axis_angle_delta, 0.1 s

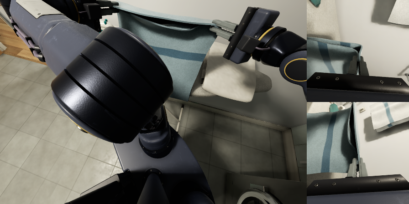R 321 286 1182, -4 97 -24, 25 25 94, 5. L 94 509 1183, 88 35 -31, 24 24 94, 5. Camera 0 56 1404, 20 39 -90, 89 -46 0

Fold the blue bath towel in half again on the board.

right position: 1.7 1.7 -1.3; rotation: 0.83 -0.36 -0.43 0.3; gripper: 0.0
left position: 1.7 1.7 -1.4; rotation: 0.55 -0.70 0.45 0.3; gripper: 0.0
